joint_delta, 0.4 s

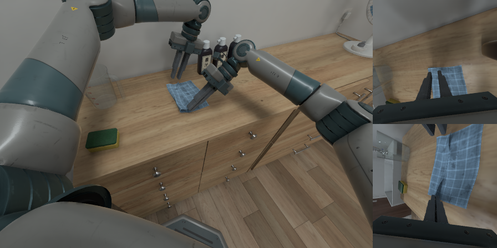R joints 77 5 -75 73 -64 81 -158, 542 181 27, -49 53 -69, 47 -51 -72, 2. L joints 105 29 -111 70 103 -102 -100, 676 309 55, -24 26 -93, 63 -69 -36, 19. Torso joints 555. Camera 127 31 455, 59 24 -77, 38 -92 0

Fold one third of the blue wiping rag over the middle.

R500501500501500500500502 L513550532558498553517500
